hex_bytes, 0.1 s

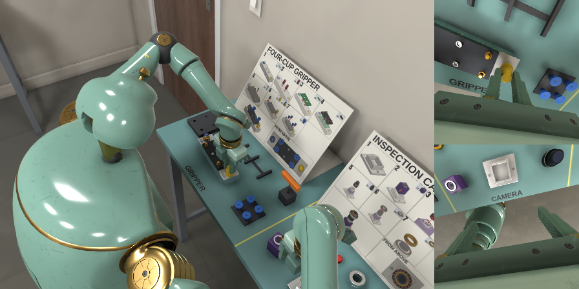R 184 832 372, -1 100 -1, 50 0 -87, 110. L 40 964 795, 1 100 0, 60 0 -80, 20. Base. Camera 1828, 0 73 68, 100 0 0

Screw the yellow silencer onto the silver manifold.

800800800800800800000800800800800803AC4FFB800800800
